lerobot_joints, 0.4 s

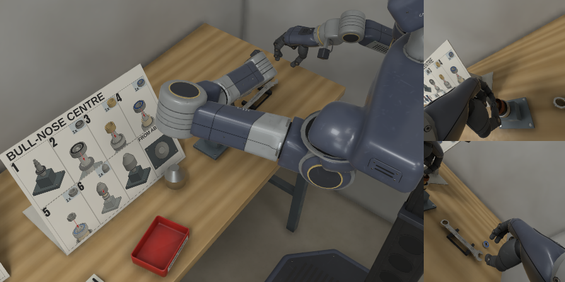R joints 89 53 -91 134 33 -69 27, 429 -238 152, 28 -3 -96, 95 17 27, 33, tips 15 23 125, 24 71 126, 6 70 125, -10 40 66, -21 40 59. L joints 17 97 -106 105 57 -85 113, 475 52 115, 1 -1 -100, -94 -34 0, 5, tips 16 -33 107, 18 -60 109, 6 -45 63, -10 -42 56, -22 -42 51. Torso joints 631. Base. Camera -100 815 1077, 41 -53 -75, -79 -61 0
{"right_j1.pos": 88.9, "right_j2.pos": 52.5, "right_j3.pos": -90.7, "right_j4.pos": 134.0, "right_j5.pos": 33.1, "right_j6.pos": -69.0, "right_j7.pos": 26.6, "right_grip.pos": 34, "right_thumb_x.pos": 15.2, "right_thumb_y.pos": 22.5, "right_thumb_z.pos": 125.0, "right_index_x.pos": 24.2, "right_index_y.pos": 70.6, "right_index_z.pos": 125.6, "right_middle_x.pos": 6.1, "right_middle_y.pos": 70.0, "right_middle_z.pos": 125.4, "right_ring_x.pos": -9.7, "right_ring_y.pos": 40.0, "right_ring_z.pos": 65.8, "right_little_x.pos": -21.2, "right_little_y.pos": 39.6, "right_little_z.pos": 59.1, "left_j1.pos": 17.3, "left_j2.pos": 97.1, "left_j3.pos": -106.5, "left_j4.pos": 104.6, "left_j5.pos": 56.9, "left_j6.pos": -84.7, "left_j7.pos": 113.5, "left_grip.pos": 5, "left_thumb_x.pos": 16.0, "left_thumb_y.pos": -32.7, "left_thumb_z.pos": 107.0, "left_index_x.pos": 18.4, "left_index_y.pos": -59.6, "left_index_z.pos": 109.4, "left_middle_x.pos": 6.1, "left_middle_y.pos": -44.8, "left_middle_z.pos": 62.5, "left_ring_x.pos": -10.4, "left_ring_y.pos": -42.3, "left_ring_z.pos": 55.9, "left_little_x.pos": -22.0, "left_little_y.pos": -41.9, "left_little_z.pos": 50.7, "t1.pos": 631.2, "forward.pos": 0.0, "left.pos": 0.0, "turn_left.pos": 0.0}

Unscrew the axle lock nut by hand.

{"right_j1.pos": 88.7, "right_j2.pos": 52.8, "right_j3.pos": -90.2, "right_j4.pos": 134.1, "right_j5.pos": 33.6, "right_j6.pos": -69.3, "right_j7.pos": 26.7, "right_grip.pos": 35, "right_thumb_x.pos": 15.4, "right_thumb_y.pos": 22.6, "right_thumb_z.pos": 125.0, "right_index_x.pos": 24.2, "right_index_y.pos": 70.6, "right_index_z.pos": 125.6, "right_middle_x.pos": 6.1, "right_middle_y.pos": 69.7, "right_middle_z.pos": 125.4, "right_ring_x.pos": -9.8, "right_ring_y.pos": 39.9, "right_ring_z.pos": 65.8, "right_little_x.pos": -21.8, "right_little_y.pos": 39.7, "right_little_z.pos": 59.1, "left_j1.pos": 5.5, "left_j2.pos": 95.0, "left_j3.pos": -105.1, "left_j4.pos": 89.9, "left_j5.pos": 70.9, "left_j6.pos": -102.9, "left_j7.pos": 138.8, "left_grip.pos": 0, "left_thumb_x.pos": 20.2, "left_thumb_y.pos": -54.4, "left_thumb_z.pos": 93.0, "left_index_x.pos": 23.6, "left_index_y.pos": -35.2, "left_index_z.pos": 91.1, "left_middle_x.pos": 6.1, "left_middle_y.pos": -44.8, "left_middle_z.pos": 62.4, "left_ring_x.pos": -10.6, "left_ring_y.pos": -42.6, "left_ring_z.pos": 55.7, "left_little_x.pos": -21.6, "left_little_y.pos": -41.9, "left_little_z.pos": 50.6, "t1.pos": 629.5, "forward.pos": -0.1, "left.pos": 0.1, "turn_left.pos": 0.0}
